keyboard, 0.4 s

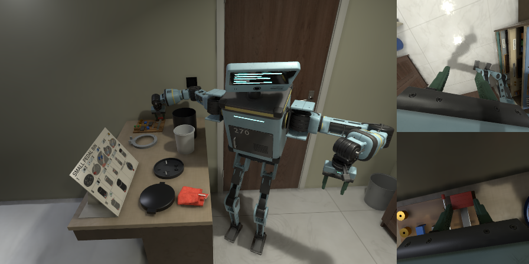R -354 844 1742, -1 92 38, 100 0 1, 49. L 545 732 745, -1 100 0, -86 -1 51, 60. Base. Camera 1773, -2 50 87, 100 5 0

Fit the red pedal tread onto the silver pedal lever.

R> a1 z15
